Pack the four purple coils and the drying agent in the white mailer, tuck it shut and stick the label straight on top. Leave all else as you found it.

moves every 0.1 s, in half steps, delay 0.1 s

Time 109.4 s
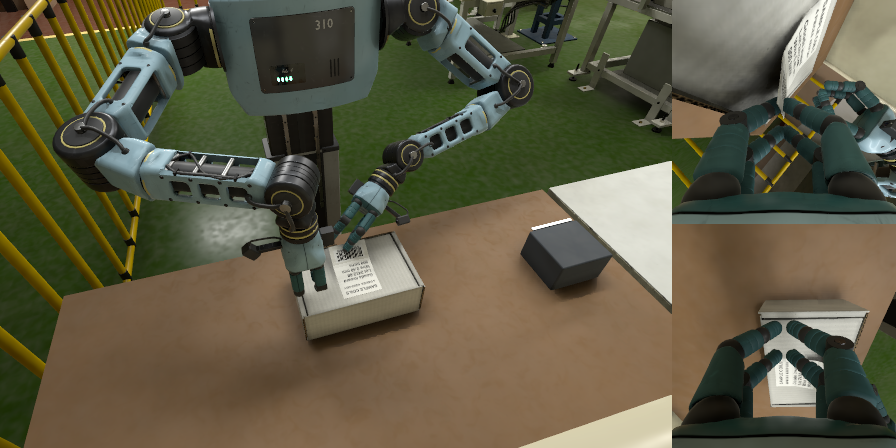C544 R485639359500600501472499596003t518491631i519510631m481510631r481490631e411581378 L500644388440546435513425435000t518504630i519495631m481495630r481504630e595604466

hold
hold
R532508511504500501500
R567516520508500502500
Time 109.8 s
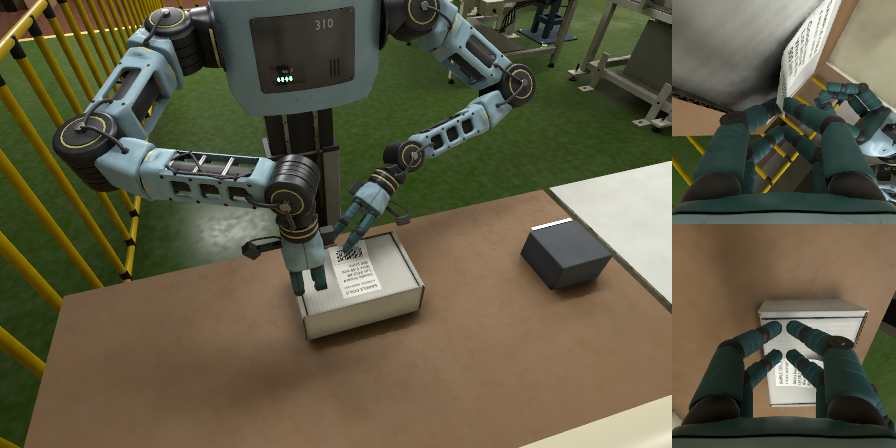C544 R486639360500600501472499596003t518491631i519510631m481510631r481490631e412581378 L500644388439546435513425435000t519504630i519495631m481495630r481504630e595604466

R596520528512500503500
R602522529512500503500
R590522526510500503500
R571524521506500502500
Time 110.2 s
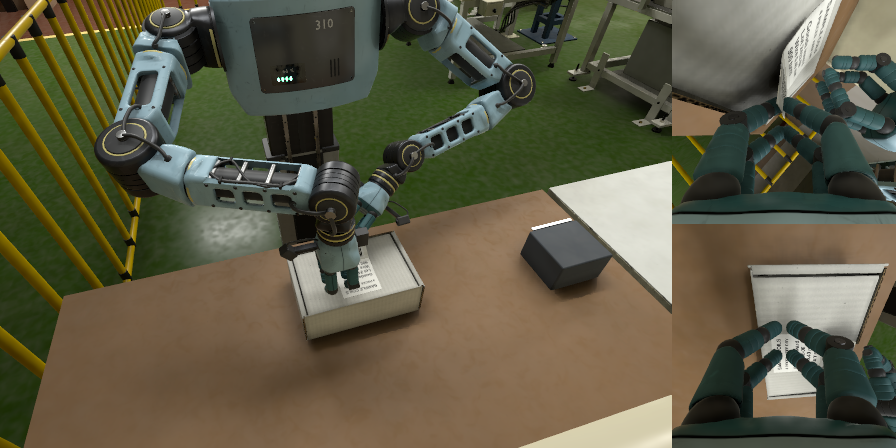C544 R502643364498600508472491596003t518490631i519510631m481510631r481490631e429584377 L500644388439546435513425435000t519504630i519495631m481495630r481504630e595604466

R545524516
R524524511
R511522505
R503518503
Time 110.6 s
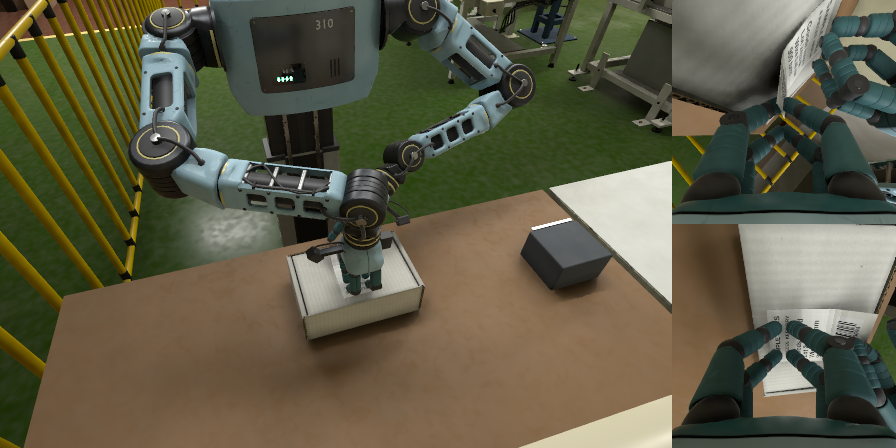C544 R508647366497599510472490596003t518490631i519510631m481510631r481490631e436586379 L500644388439546435513425435000t519504630i519495631m481495630r481504630e595604466

hold
hold
Rt500499500
R498504501r500499500
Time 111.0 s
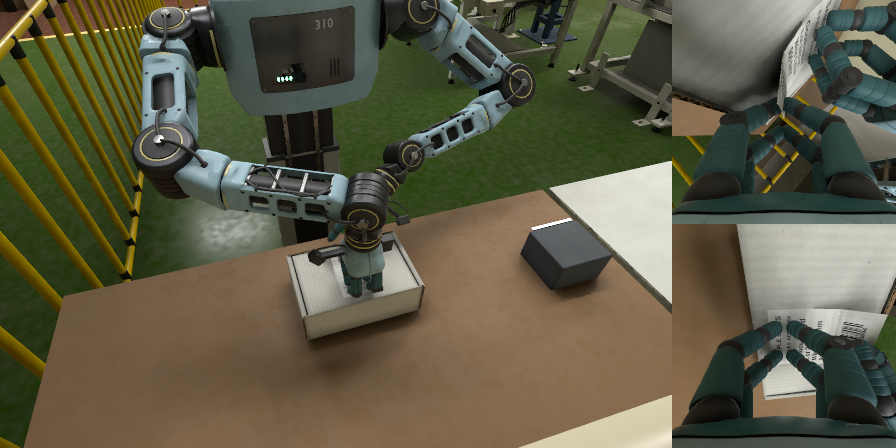C544 R509648366498600509473490596003t518491631i519510631m481510631r481491631e436586379 L500644388439546435512425435000t519504630i519495631m481495630r481504630e595604466

Li500543456
R498504501502500501500t500498501r500498501
hold
Rt501497501
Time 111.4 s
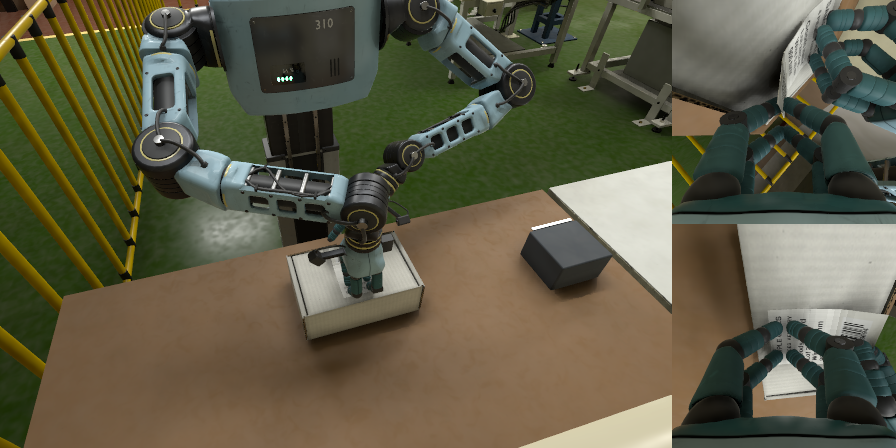C544 R509648366498599510473490596003t518491630i519510631m481510631r481491630e437587379 L500644388439546435512425435000t519504630i519495631m481495630r481504630e595604466

hold
Rr500497501 L500498500t500486493i500527482m500524485r500476485
L501496496504500501500t499500500i500500501m500499500r500499500
Rt500497502 L500494492506500502500t500502500i500498500m500498500r500502500
Rt500497502r500497502 L501496488508500502500t500504500i500496500m500496500r500504500
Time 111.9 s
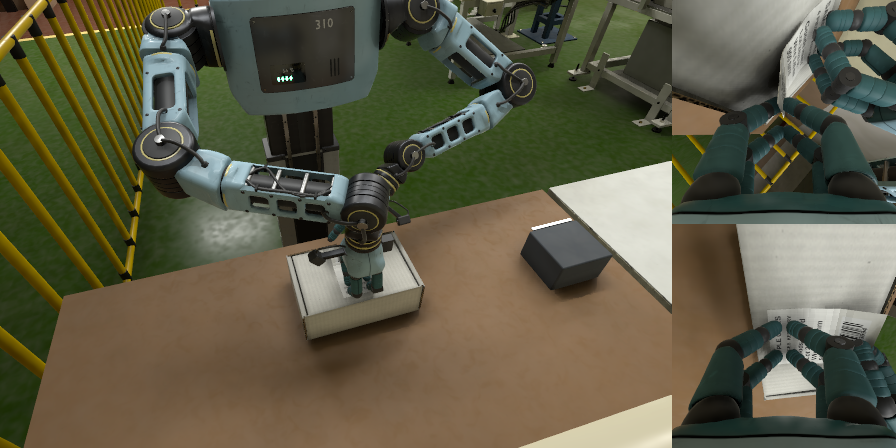C544 R509648366497599510473490596004t519490631i519510631m481510631r481490631e437587379 L500644388439547436513426434000t518506630i519493632m481493631r481506631e596603465

R498504501 L501500488508500502500t501509500i500491499m500493500r500509500
L501504490510500503500t500509501i500490499m500493500
Rt500496501 L500504492508500502500i500490499m500494500r500506500
R498504501 L500504494506500502500r500503500
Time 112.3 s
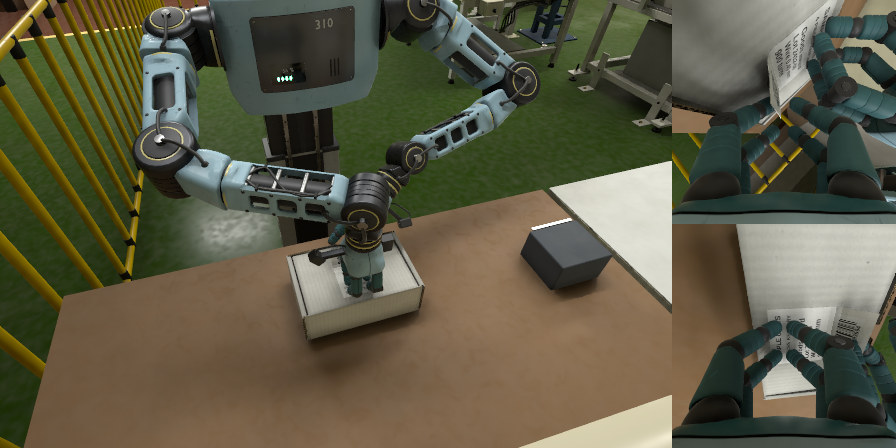C544 R509648366498599510473490596004t519490631i519510631m481510631r481490631e437587379 L501644386438549438514430430014t518515631i519484630m481486631r481514631e596602462

Rr500497501 L499504496504500501500i500495500r500502500
Rt499497501 L501504496i500497501
L501502496502500501500
Li500500501
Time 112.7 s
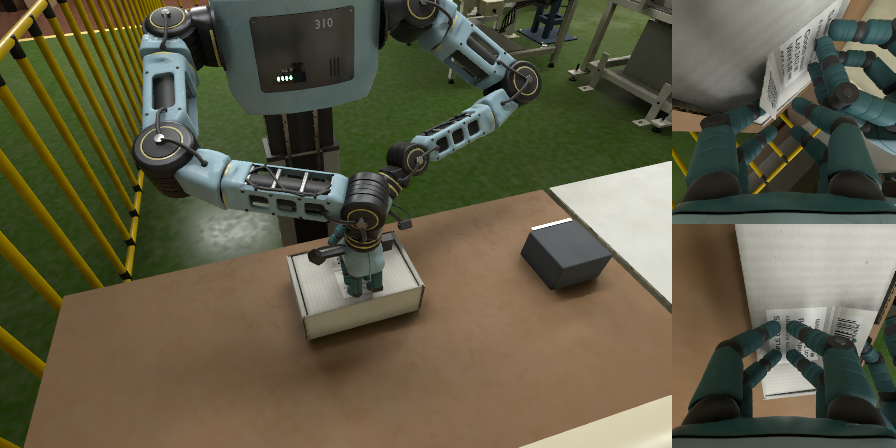C544 R509648366498599510473490596005t519489631i519510631m481510631r481489631e437587379 L501644385438550439515431429019t518516631i519480630m481484631r481516631e596601461

Li500501501
Rt500498501 L501502498502500499500i500502501
Rr500498501 Li500502501
L501502498i500502501
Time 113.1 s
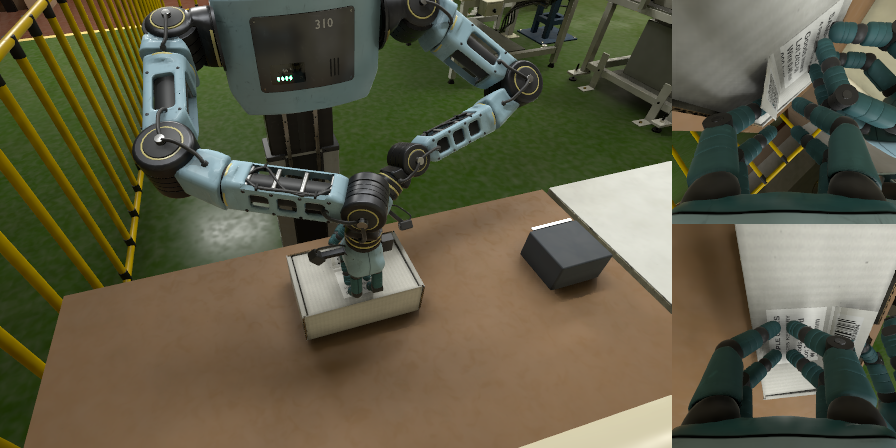C544 R509648366498599510473490596005t518489631i519510631m481510631r481489631e437587379 L501644385438551440514432428017t518516631i519482631m481484631r481516631e596601461

Rt500499501 Li500502501
L501502498500500500500
hold
hold
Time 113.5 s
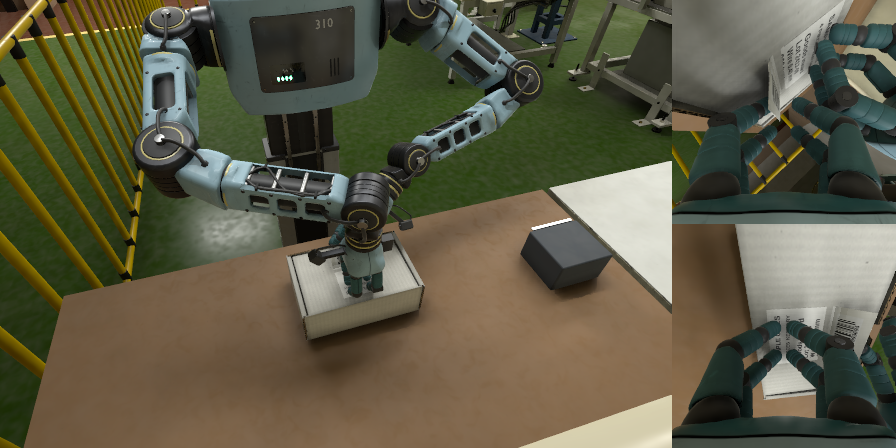C544 R509648366497599510472490596004t519490631i519510631m481510631r481490631e437586379 L501644385438551440515433427014t518516631i519485631m481484631r481516631e597600460

L498502499502500501500
hold
Rr500498500
L498500499i500498500
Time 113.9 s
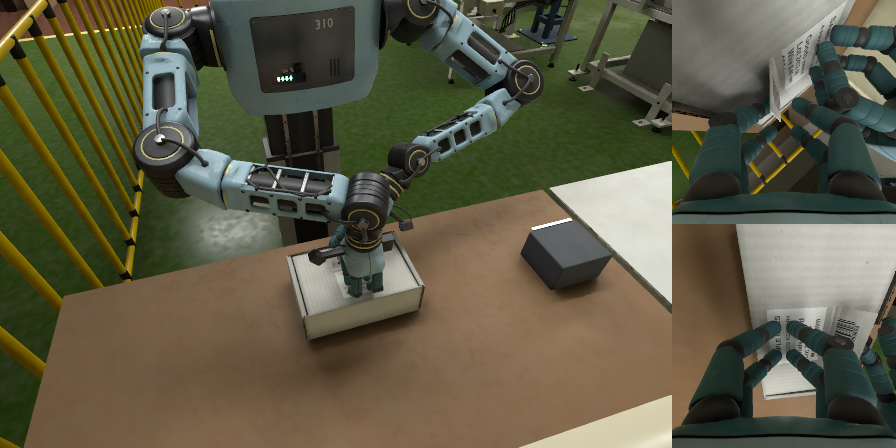C544 R509648366497599510472490596004t519490631i519510631m481510631r481490631e437586379 L501645385438551441515433427015t518516631i519485632m481484631r481516631e597600460

Rt500499500
hold
Rr500499501 L497498503498500499500
L496490514496500499500
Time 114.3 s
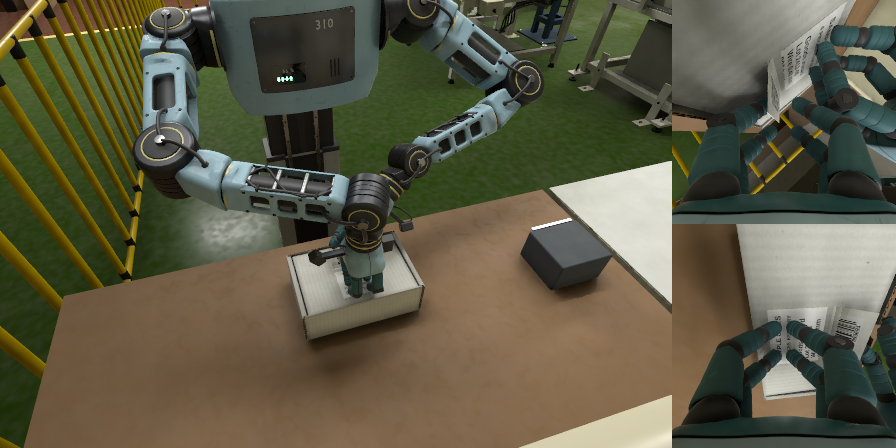C544 R509648366497599510473490596004t519490631i519510631m481510631r481489631e437586379 L501645385438551441515433427016t518516631i519483631m481484631r481516631e597600460

Rt500498501 L494484530494500498500i500501500
L494482552486500496500
R497502503 L500484570479500494500
R497494505496500499500 L522486580465500491500
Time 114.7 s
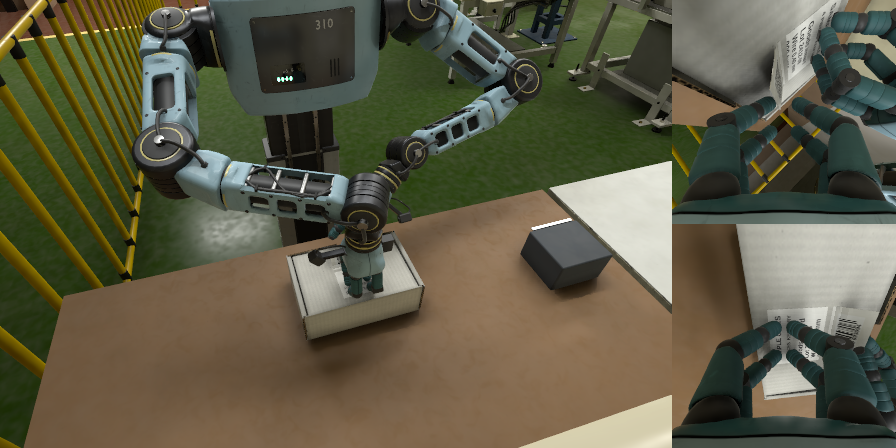C544 R509648366498599510473490596004t519490631i519510631m481510631r481489631e436587379 L501642392439549437513428432015t518516631i519484631m481484631r481516631e597601467

R496482507494500498500 L546486583454500488500
R496480515492500498500 L558490578452500487500
R491486527492500498500t500501500r500501500 L559494567457502489500e502456618
R489494534493500496500 L553500558464502488500e496458600
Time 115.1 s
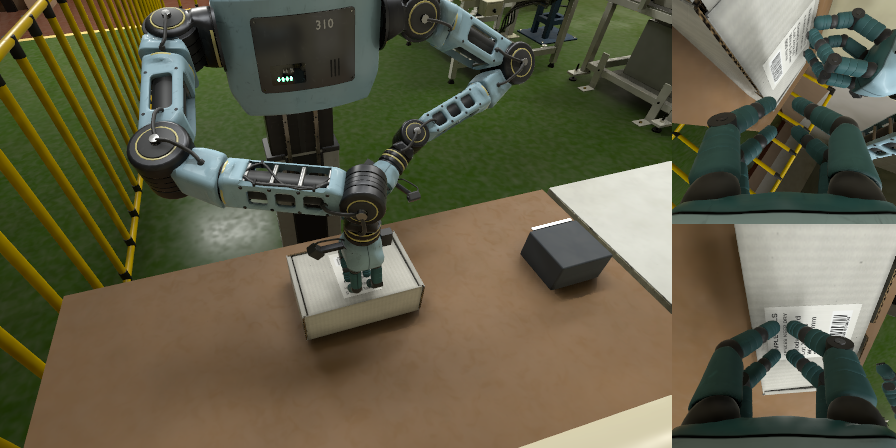C544 R508646368499600506473494596005t519488632i519510631m481510631r481489632e434586378 L510639404442535426508413452015t518516631i519484631m481484631r481516631e599596489

R486500538493500496500t500501499r500501499 L555504550468502487500e499452574
R486506538492500498500 L576508549468500487500
R486512536492500498500 L598506551468500489500
R490516528 L616500554467502493500
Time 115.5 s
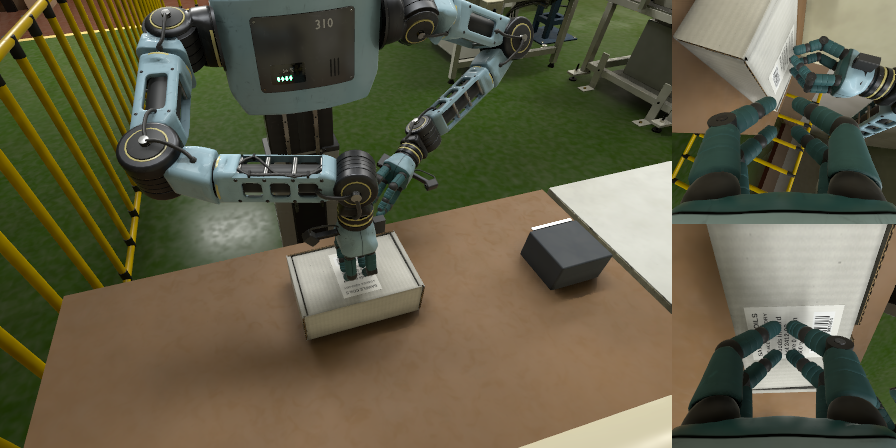C544 R506647374501600501473499596004t519490631i519510631m481510631r481490631e430587378 L523640412445526420501405469015t518516631i519484631m481484631r481516631e602583495

R495520519 L622496555466504495500
R495518511 L594494544474504497500
L553496527
hold
